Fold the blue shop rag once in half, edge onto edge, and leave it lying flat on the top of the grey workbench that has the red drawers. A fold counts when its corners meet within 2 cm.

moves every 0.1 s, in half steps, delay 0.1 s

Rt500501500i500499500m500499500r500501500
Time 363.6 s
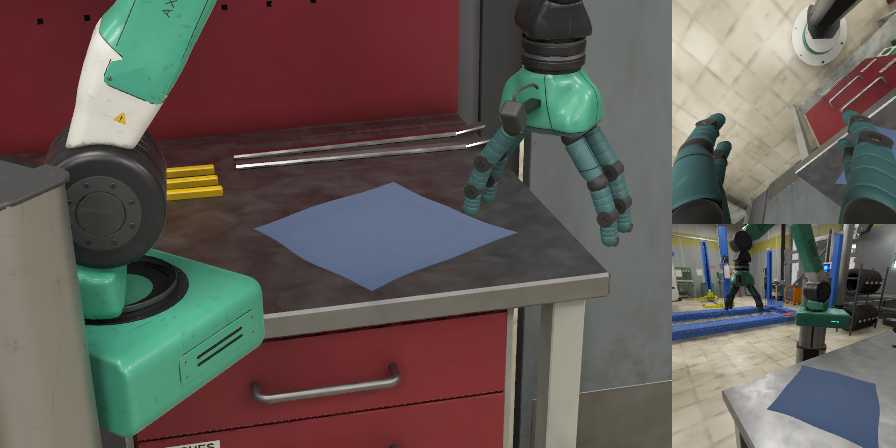C524 R546616507500600500417500556126t518426647i518574647m482574647r482426647e483512498

R494504519500510500500t500512500i500488500m500488500r500512500
R482510551500526500500
R472514576500538500500t500510499i500490499m500490499r500510499
R470514585500542500500t500507499i500490499m500490499r500510499
R470514583500544500500t500506500i500489500m500489500r500511500
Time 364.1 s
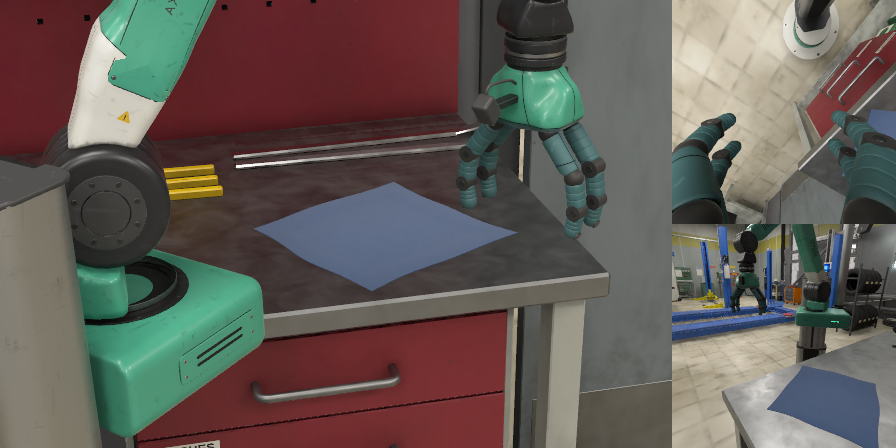C524 R542618519500600500431500572102t518440646i518559647m482559647r482441647e482512503

R470516583500544500500t500506500i500488500m500488500r500512500
R470516583502542500500t500506500i500488500m500488500r500512500
R470516585502542500500t500507500i500488500m500488500r500512500
R470516583502544500500t500508500i500488500m500488500r500512500
R470516583500544500500t500509500i500489500m500489500r500511500
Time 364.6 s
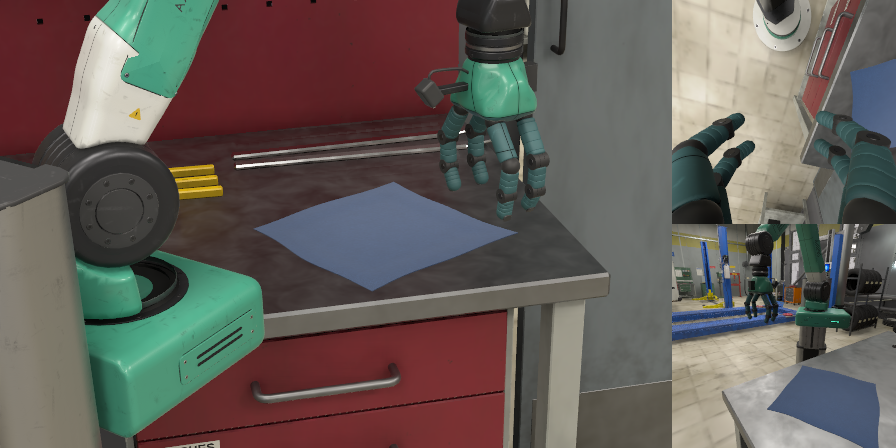C524 R536621538500600500457500590077t518450646i518542647m482542647r482458647e481513511

R472516584500542500500t500509500i500495500m500495500r500505500
R472516586502542500500t500509500i500496500m500496500r500504500
R472514584502542500500t500502500i500499500m500499500r500501500
R470514583502544500500t500506499i500487498m500487498r500513498
R470516583500544500500t500505500i500499500m500499500r500501500
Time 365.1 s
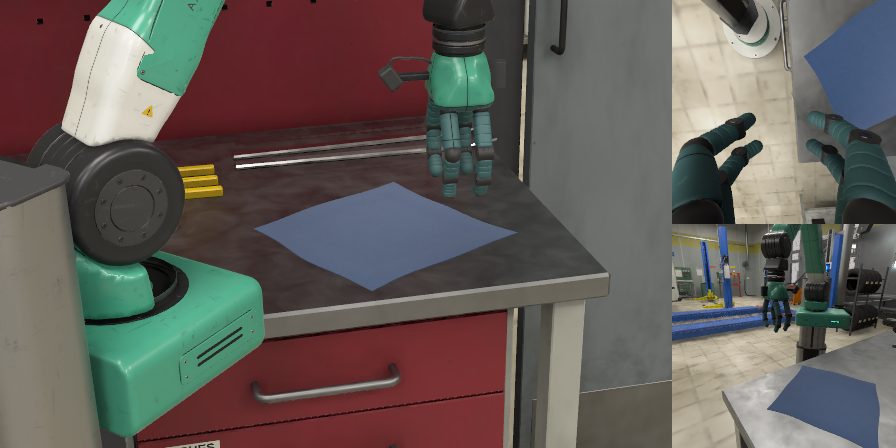C524 R528625560500600500496500600055t518461646i518532646m482532646r482468646e481517523

R470516583500544500500
R471516581500542500500t500503501
R471514581502542500500
R470514583502542500500t500501500
R470516583502544500500
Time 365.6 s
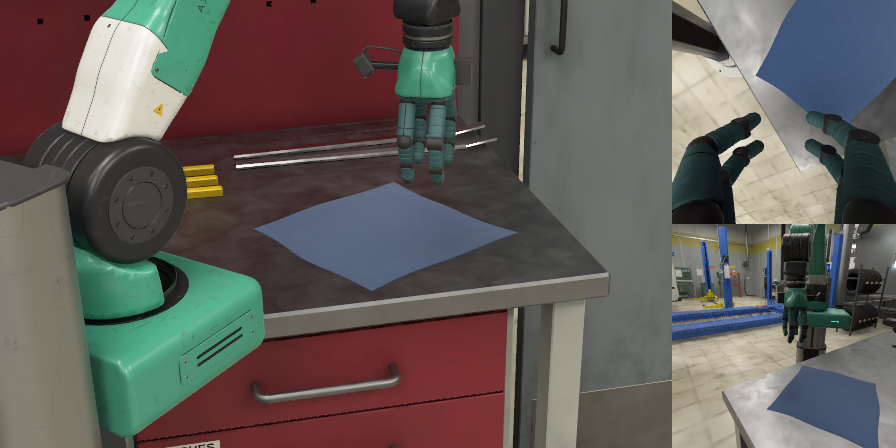C524 R521629581500600500532500595050t518467647i518533647m482533647r482467647e480522536

R470516583500542500500
R470516583500544500500
R470516583500544500500
R472516584502542500500
R472514584502542500500
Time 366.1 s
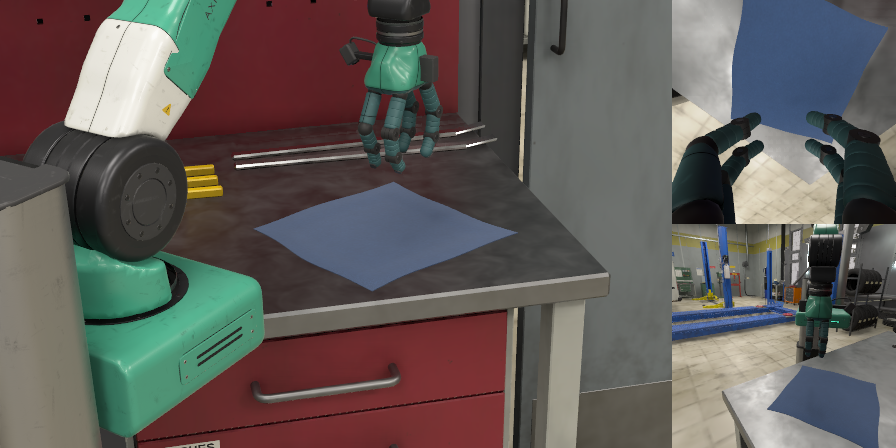C524 R514633601500600499563501578050t518467647i518533647m482533647r482467647e479529548

R470514583502542499500
R477512564500534498500
R488508532
R498502508
hold
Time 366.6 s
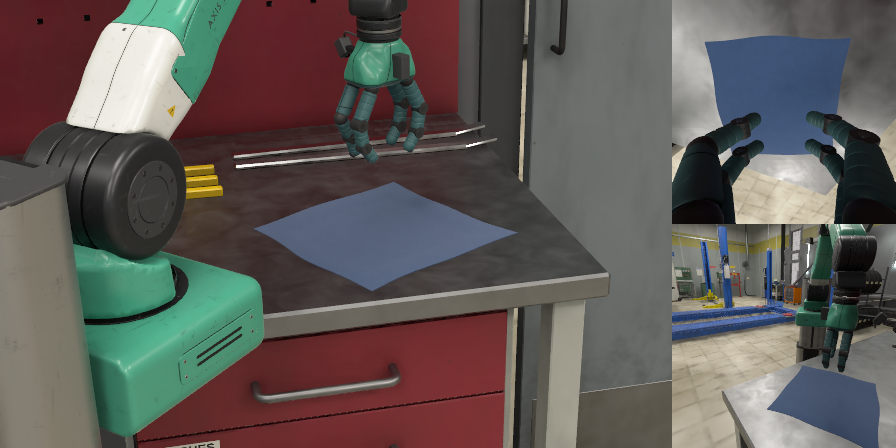C524 R510635613500600500579500562050t518467647i518533647m482533647r482467647e477536556

hold
hold
R500504498
R499530496
R498558491
R496578489
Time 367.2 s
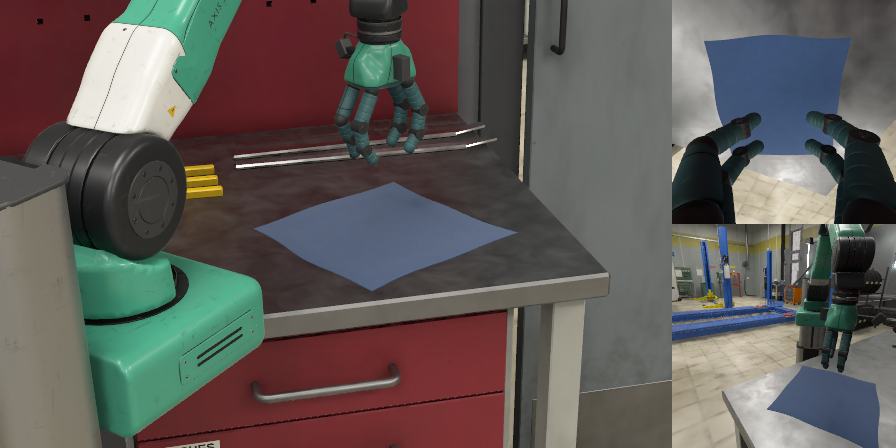C524 R509639613500600500579500562050t518467647i518533647m482533647r482467647e478537557

R496580489
R494580488
R496576489
R498564491
R499548496
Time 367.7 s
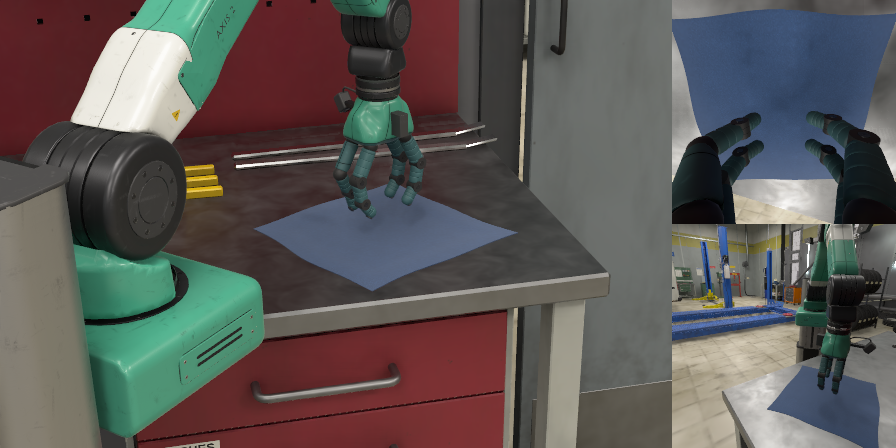C524 R508658610500600500579500562050t518467647i518533647m482533647r482467647e481545562

R498536500
R500528500
R500518500
hold
hold
